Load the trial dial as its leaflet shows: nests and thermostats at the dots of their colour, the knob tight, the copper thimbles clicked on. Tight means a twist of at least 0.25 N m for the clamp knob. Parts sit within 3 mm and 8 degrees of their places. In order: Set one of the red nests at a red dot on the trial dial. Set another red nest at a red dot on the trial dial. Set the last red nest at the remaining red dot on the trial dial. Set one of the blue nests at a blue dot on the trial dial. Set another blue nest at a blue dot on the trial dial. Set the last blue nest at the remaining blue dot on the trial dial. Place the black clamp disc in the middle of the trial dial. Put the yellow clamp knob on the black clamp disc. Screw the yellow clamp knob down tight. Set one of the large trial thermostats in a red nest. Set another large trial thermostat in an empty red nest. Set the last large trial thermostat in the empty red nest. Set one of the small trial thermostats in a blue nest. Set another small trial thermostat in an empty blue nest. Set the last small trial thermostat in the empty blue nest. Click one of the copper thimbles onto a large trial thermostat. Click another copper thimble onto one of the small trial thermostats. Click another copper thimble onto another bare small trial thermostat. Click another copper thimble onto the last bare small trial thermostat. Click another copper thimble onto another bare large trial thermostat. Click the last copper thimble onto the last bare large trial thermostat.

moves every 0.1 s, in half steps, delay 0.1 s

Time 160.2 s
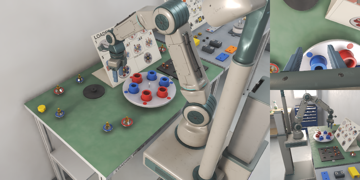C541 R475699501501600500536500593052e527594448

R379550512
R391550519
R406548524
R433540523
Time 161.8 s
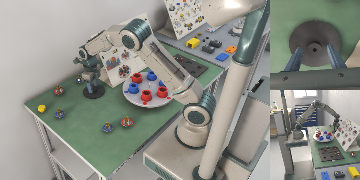C541 R447721507500600500536500593042e503615458

hold
R500500500
R503498499500500500480
hold
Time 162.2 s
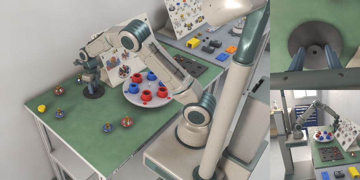C541 R447722507500600500536500593029e502615458

R499500502
hold
hold
R500500500500500500490
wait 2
R504472495
R514444489
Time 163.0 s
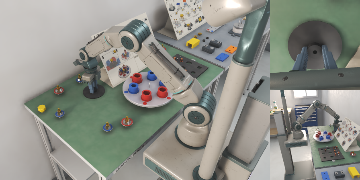C541 R447722507500600500536500593029e503615458

R539418471
R566414455
R592420447
R610434448
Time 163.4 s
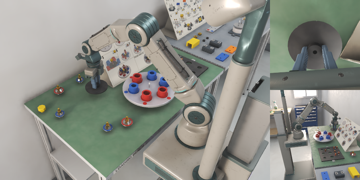C541 R456706501500600500536500593029e516600450

R622448458
R630458468
R634468483
R637476497
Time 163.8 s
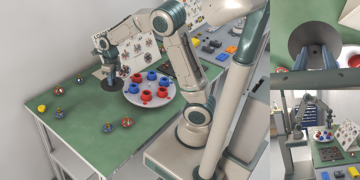C541 R481696492500600500536500593029e538588442

R637484513
R634492524
R622504536
R602514541
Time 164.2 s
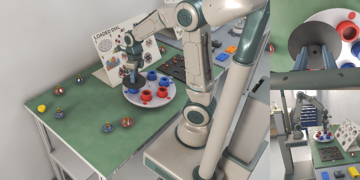C541 R508694495500600500536500593029e553584438

R570522533
R542524523500500500500
R519518511
hold
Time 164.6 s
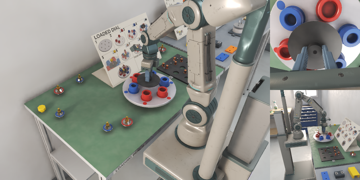C541 R521698501500600500536500593029e553584441

hold
hold
R499500502
R499506502
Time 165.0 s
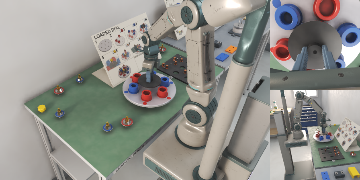C541 R521699501500600500536500593029e553584441

R499510502
R500510500
R500510500
R500510500
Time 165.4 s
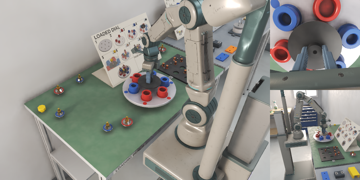C541 R521701502500600500536500593029e552585442

R500512500
R500512500
R500512500
R500510500
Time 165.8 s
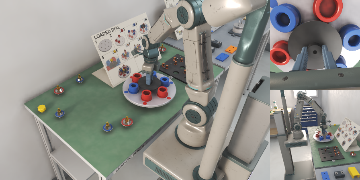C541 R521704502500600500536500593029e550585443

R500510500
R500510500
R500510500
R500510500
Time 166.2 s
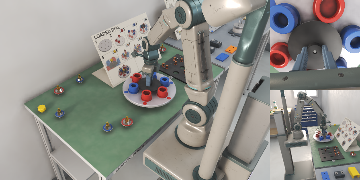C541 R521706502500600500536500593029e549586444

R500512500
R500512500
R500508500
hold
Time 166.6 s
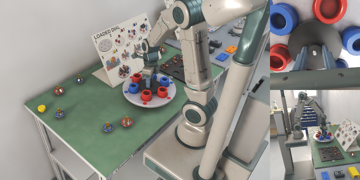C541 R521708502500600500536500593029e547586446

hold
R500502500500500500512
hold
R500500500
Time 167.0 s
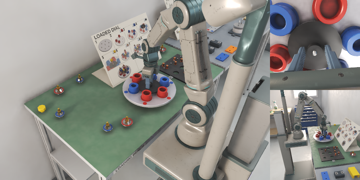C541 R521708502500600500536500593041e547587446

hold
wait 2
R495474498500500500513
R485446495
R450430489501500503500
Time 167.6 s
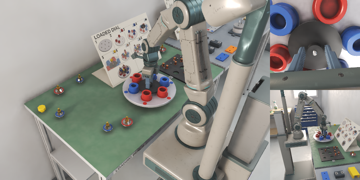C541 R520705501500600500536500593054e550585443

R415432480
R385450473501500503500
R373468470502500505500
R369486470502500505500
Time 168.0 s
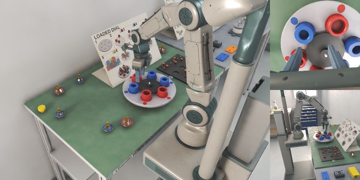C541 R502693497498600501536500593054e548585440

R367496469501500507500e436516502
R365504469501500507500
R366508467503500508500
R367512469503500508500
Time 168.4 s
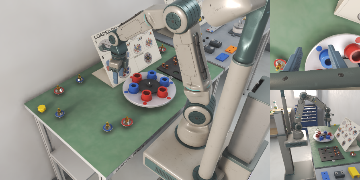C541 R475692491494600502536500593054e534589440

R367514469503500508500
R367518469503500508500
R365520469
R367522469501500507500
